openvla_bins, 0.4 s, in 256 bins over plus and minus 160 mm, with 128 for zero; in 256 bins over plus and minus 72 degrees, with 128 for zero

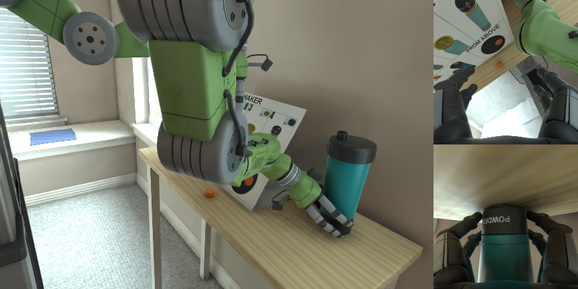R 293 176 690, 76 63 17, 8 -35 93, 74, tips 18 -48 147, 18 42 146, -18 42 147, -18 -44 147. L 35 -73 689, -3 94 35, -8 34 -94, 109, tips 18 63 146, 18 -62 147, -18 -62 147, -18 63 147. Base. Camera 420, 5 -94 -35

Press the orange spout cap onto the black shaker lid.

128 128 128 128 128 128 145 128 128 128 128 128 128 128 128 128 128 128 128 95 188 167 128 115 123 221 128 128 128 128 128 128 128 128 128 128 128 128 128 128 128
